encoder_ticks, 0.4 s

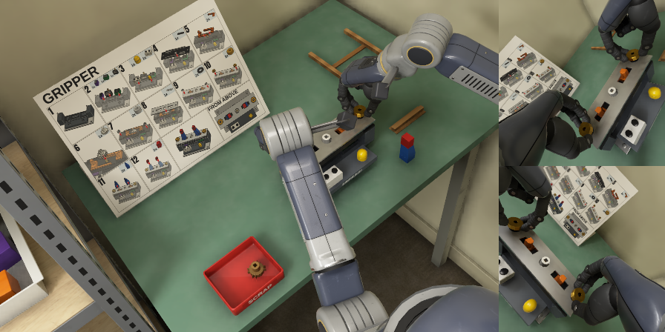R joints 34 42 -53 90 29 -77 10, 572 -153 114, 0 0 -100, 96 28 0, 18, tips 14 29 124, 24 62 125, 6 62 125, -10 40 58, -22 41 53. L joints -12 36 -7 83 8 -82 -5, 572 26 114, 0 1 -100, -90 44 1, 17, tips 15 -29 124, 25 -61 126, 6 -62 125, -9 -40 59, -21 -39 53. Torso joints 597. Base. Camera 37 369 940, 55 -26 -79, -60 -79 -16
2433,2524,1448,3075,2377,1167,2163,18,14,29,124,24,62,125,6,62,125,-10,40,58,-22,41,53,1911,2454,1963,2995,2139,1117,1991,17,15,-29,124,25,-61,126,6,-62,125,-9,-40,59,-21,-39,53,597,0,0,2048

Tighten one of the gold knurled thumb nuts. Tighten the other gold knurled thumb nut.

2214,2548,1495,3007,2022,901,2803,3,18,46,119,23,53,122,6,53,121,-11,42,56,-21,42,52,2010,2607,1946,2737,2517,991,1348,2,16,-47,119,22,-51,123,5,-54,122,-10,-41,57,-21,-40,52,597,0,0,2048
